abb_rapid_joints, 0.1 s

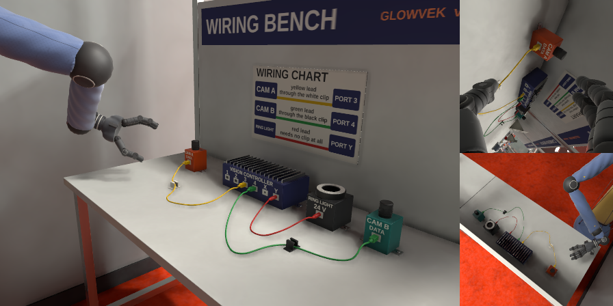R joints 68 25 -115 97 40 -103 58, 866 -141 152, 75 -52 -42, 58 20 79, 128, tips 0 -75 177, 15 75 179, -15 75 179. Torso joints 930. Base. Camera 184 -1449 518, 63 73 -28, 76 -65 1
MoveAbsJ [68.3,25.3,-114.8,96.8,39.7,-102.7,58.4], vmax, fine, tool0;
g_MoveTo 127.7;
Set_thumb [0.0,-75.4,177.3];
Set_index [15.2,74.8,178.8];
Set_middle [-15.2,74.8,178.6];
Set_torso [929.6];
Set_base [0.0,0.0,0.0];

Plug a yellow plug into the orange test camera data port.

MoveAbsJ [68.4,25.3,-114.9,97.1,39.7,-103.1,58.5], vmax, fine, tool0;
g_MoveTo 152.3;
Set_thumb [0.0,-90.4,177.3];
Set_index [15.2,85.9,179.7];
Set_middle [-15.2,86.0,179.4];
